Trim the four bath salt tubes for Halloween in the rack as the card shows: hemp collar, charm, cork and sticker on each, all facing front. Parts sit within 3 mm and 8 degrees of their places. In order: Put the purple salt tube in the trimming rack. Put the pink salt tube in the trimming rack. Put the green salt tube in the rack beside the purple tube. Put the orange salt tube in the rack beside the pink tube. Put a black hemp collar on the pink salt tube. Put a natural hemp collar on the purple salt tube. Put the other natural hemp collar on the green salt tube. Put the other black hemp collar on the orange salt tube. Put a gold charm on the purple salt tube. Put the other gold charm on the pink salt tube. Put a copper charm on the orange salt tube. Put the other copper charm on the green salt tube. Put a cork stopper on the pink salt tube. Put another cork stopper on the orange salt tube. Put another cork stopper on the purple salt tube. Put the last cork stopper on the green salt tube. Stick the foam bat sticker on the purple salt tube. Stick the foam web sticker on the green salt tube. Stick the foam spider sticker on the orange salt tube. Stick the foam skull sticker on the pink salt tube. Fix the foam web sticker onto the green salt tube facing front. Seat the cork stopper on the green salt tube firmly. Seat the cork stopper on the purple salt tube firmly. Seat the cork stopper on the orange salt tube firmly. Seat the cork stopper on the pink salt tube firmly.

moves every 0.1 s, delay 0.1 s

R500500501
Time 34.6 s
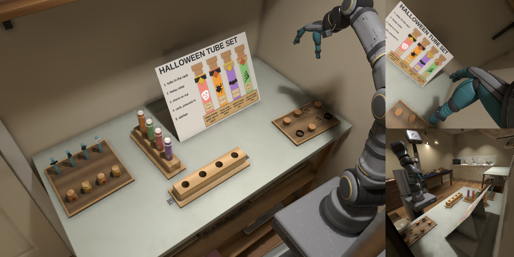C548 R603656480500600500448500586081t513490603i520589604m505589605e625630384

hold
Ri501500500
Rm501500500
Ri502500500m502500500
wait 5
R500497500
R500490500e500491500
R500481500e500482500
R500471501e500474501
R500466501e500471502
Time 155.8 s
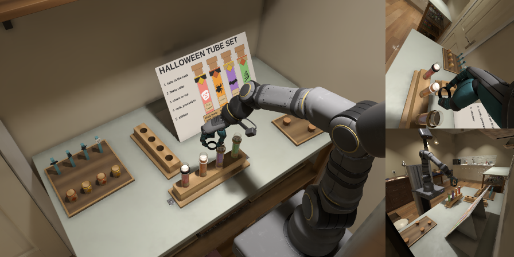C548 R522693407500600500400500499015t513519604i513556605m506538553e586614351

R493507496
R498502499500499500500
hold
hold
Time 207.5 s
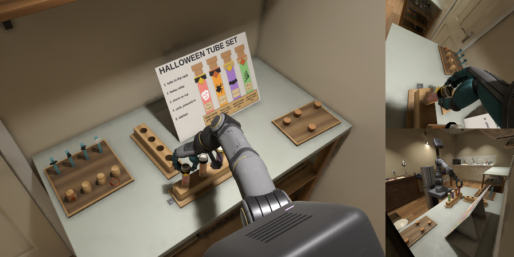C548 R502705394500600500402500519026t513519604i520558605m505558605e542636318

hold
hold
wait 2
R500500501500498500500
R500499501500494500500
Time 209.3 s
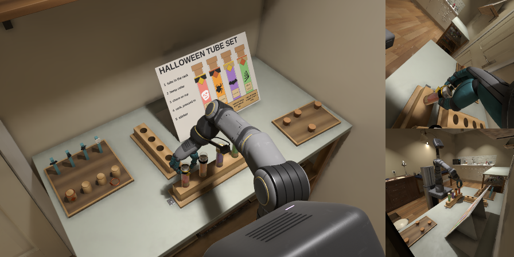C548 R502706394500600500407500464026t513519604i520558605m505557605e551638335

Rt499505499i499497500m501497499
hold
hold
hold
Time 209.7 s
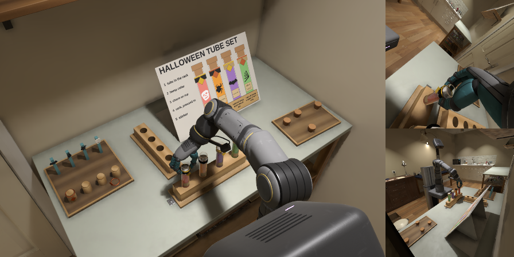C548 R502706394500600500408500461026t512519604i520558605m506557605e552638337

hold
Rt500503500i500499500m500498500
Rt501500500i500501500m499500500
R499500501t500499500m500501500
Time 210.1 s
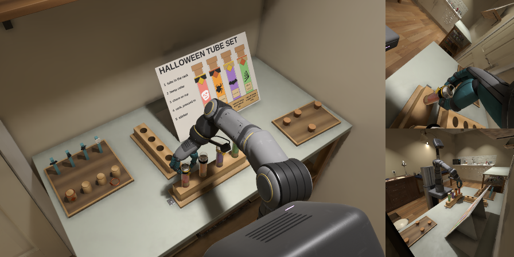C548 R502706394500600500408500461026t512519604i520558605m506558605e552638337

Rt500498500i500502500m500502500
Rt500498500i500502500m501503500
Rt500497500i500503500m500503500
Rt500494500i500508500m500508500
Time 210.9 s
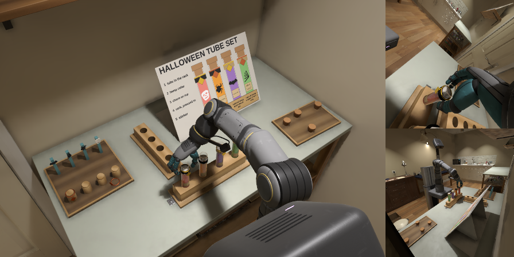C548 R502706394500600500408500461043t512512604i520567605m506567605e552638337

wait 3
R499494500
R499483500
R490477499500501500500
R473478498500504500500
R453487497499506500500
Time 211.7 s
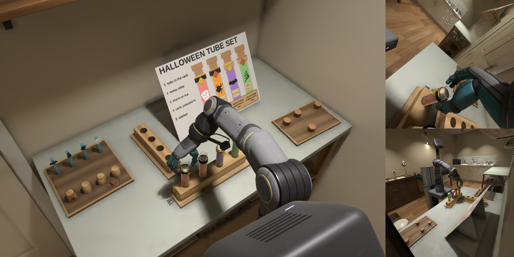C548 R501703394500600500408500461044t513511604i520568605m506567605e552638336

R437497497499509500500
R428505496500511500500
R424510495500512500500
R422513494500512501500
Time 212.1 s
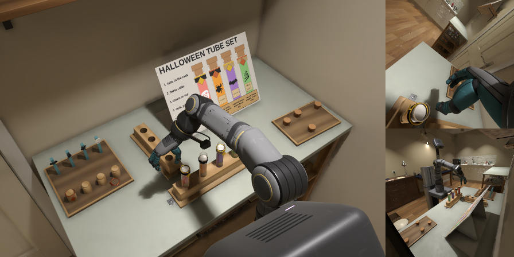C548 R488700393501600500406500467045t512510604i520568605m506567605e550639340

R422514494500512501500
R422516493501512501500
R422517493501512501500
R422518492501512501500
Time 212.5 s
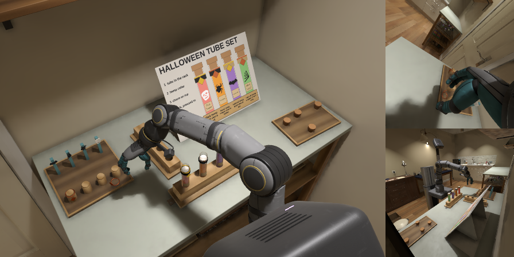C548 R463704391501600499402501480044t513511604i520568605m506567605e545643349

R422519493501512501500
R424520493501512501500
R425521494501512501500
R428524495501512501500
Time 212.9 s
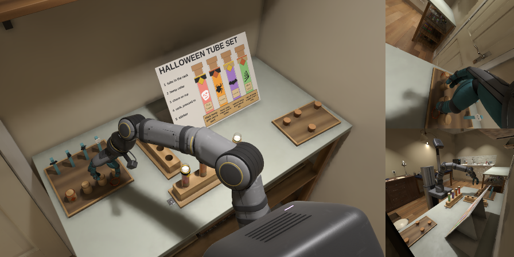C548 R439709389501600499400501492044t513511604i520568605m506567605e532649355

R430527496501511501500
R439531496501510501500
R452532497501509501500
R468528498501507501500
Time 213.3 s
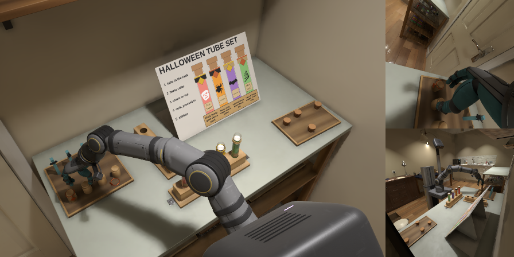C548 R418717387501600499400501503044t513511604i520568605m506567605e515660357

R483518500
hold
R498503501
hold
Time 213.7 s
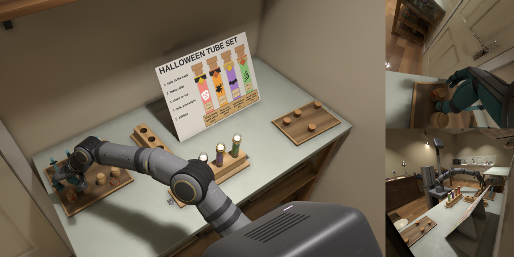C548 R410724387500600500400500509044t513511604i520568605m506567605e508666356

hold
hold
R498503501
R495507501
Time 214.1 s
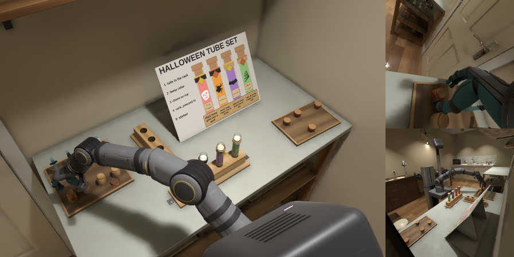C548 R410724387500600500400500510044t513511604i520568605m506567605e508667356

R494511501
R495514502
R498514502
R500514502
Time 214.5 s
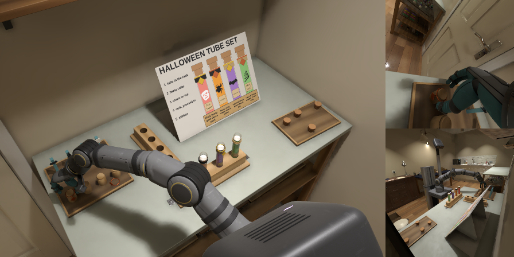C548 R408727387500600500400500509044t513511604i520568605m506567605e506669356

R501510501
hold
hold
hold
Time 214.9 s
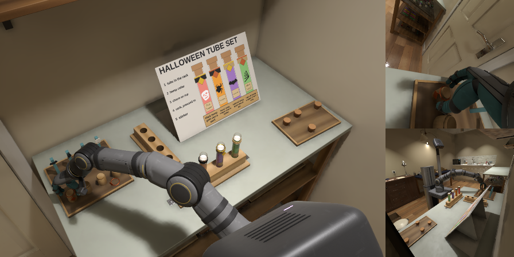C548 R408730387500600500400500510044t513511604i520568605m506567605e505670357

hold
hold
hold
R501499500
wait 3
Rt500506500i500495500m500495500
hold
Ri500495500m500495500
Rt500504500i500495500m500495500
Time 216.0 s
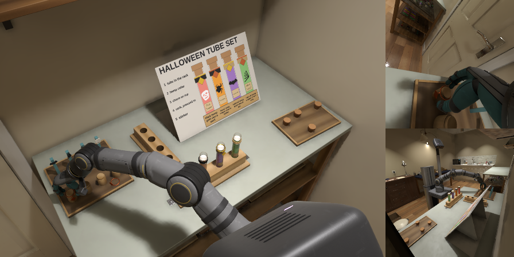C548 R408731387500600500400500510040t513513604i520566605m506565605e506670357

Rt500504500i500495500m500495500
Rt500504500i500495500m500495500
Rt500504500i500495500m500495500
Rt500501500i500499500m500499500
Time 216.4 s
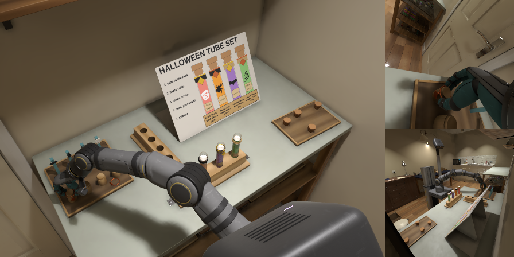C548 R408730387500600500400500510028t513518605i520559606m506559606e506670357

Rt500504499i500498499m499498499
hold
Rt500505499i500496499m500496499
hold
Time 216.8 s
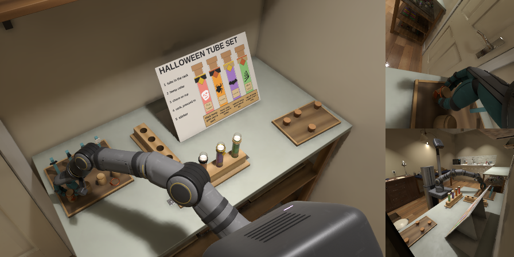C548 R408731387500600500400500510027t513519605i520558605m505558606e506670357

hold
R501493500i499497500
R501488500
R501482500
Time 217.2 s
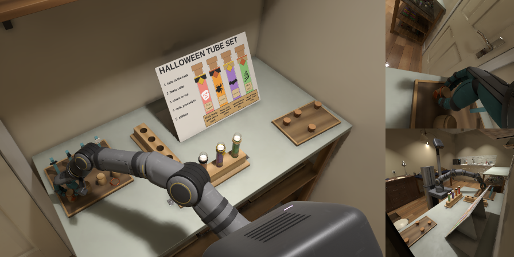C548 R408731387500600500400500510026t513519604i521558605m506558606e506670357

R501480500
R501480500
R504481500499500500500
R513480502498500500500
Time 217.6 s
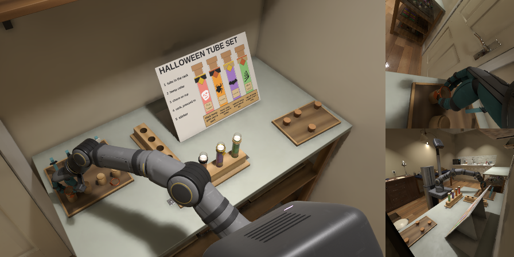C548 R408725387500600500400500510026t513519604i520558606m506558606e506669356

R526479505496500500500
R543476509495500501500
R557475511494500501500
R566474513493500501500
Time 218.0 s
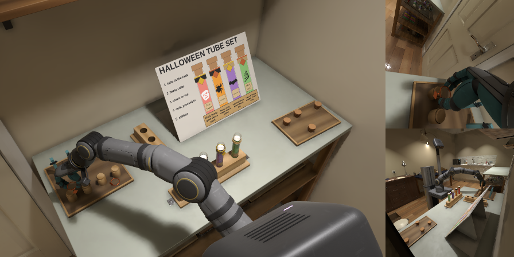C548 R414719388500600497400500510026t513519604i520558606m506558606e511663357

R570475514492500500500
R572476514491500500500
R574477513491500500500
R575478513491500500500
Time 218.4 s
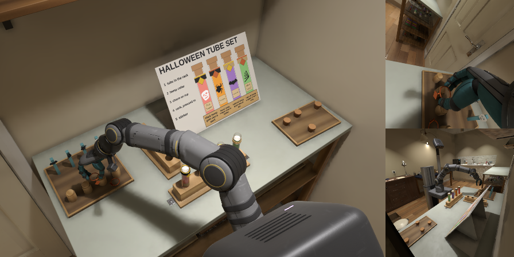C548 R433712392499600490401499510026t513519604i520558606m506558606e527653357

R575478512492500500500
R574479512491500500500
R573479510491500501500
R572479511491500501500
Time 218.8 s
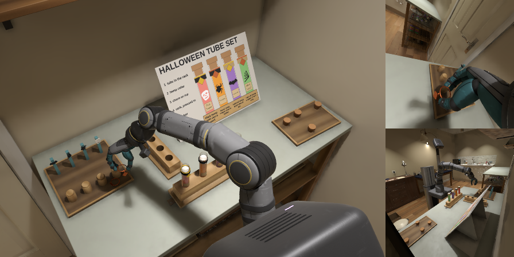C548 R456705395498598482401500511026t513519604i520558606m506558606e541646353

R572479511491501501500
R571479512492500500500
R571480512492500500500
R573482513492500500500
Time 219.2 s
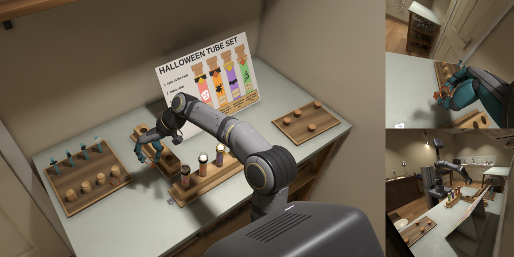C548 R474700398497597475401499511026t513519604i520558606m506557606e549642347

R576484513491500501500
R576488513491500501500
R572492512491500501500t501505499
R560501510493500500500
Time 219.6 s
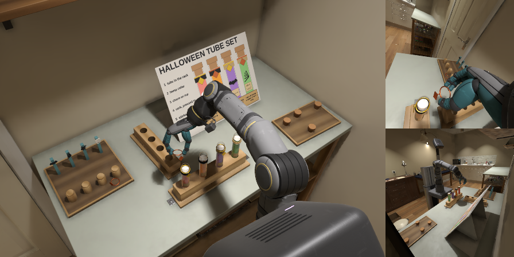C548 R496694401496594467401500512026t513519604i520558606m506557606e554641345

R545509509494500500500
R527511506
hold
hold
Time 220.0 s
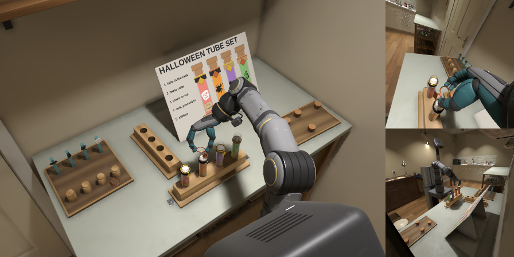C548 R515695404495592460401500512026t513519604i520558606m506557606e558642347

hold
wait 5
R500501501
hold
hold
